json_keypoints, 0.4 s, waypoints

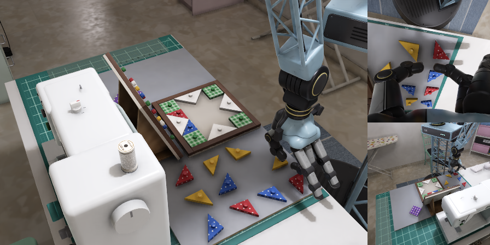R 147 316 72, -7 3 -100, -93 37 7, 20, tips 0 -23 158, 30 125 157, 0 21 160, -30 125 156. Camera 7 1019 863, 41 -60 -69, -84 -55 -2
{"arm": {"points": [154.4, 313.1, 191.6, 165.3, 308.7, 70.5, 127.9, 323.8, 73.3], "thumb": [0.0, -23.1, 157.9], "index": [30.3, 124.8, 156.9], "middle": [0.0, 20.7, 160.0], "ring": [-30.3, 124.6, 156.5]}}

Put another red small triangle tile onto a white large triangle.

{"arm": {"points": [114.7, 315.2, 174.6, 124.4, 310.3, 53.3, 87.3, 328.0, 56.7], "thumb": [0.0, -23.4, 157.3], "index": [30.3, 125.0, 156.8], "middle": [0.0, 20.5, 160.1], "ring": [-30.3, 124.7, 156.4]}}
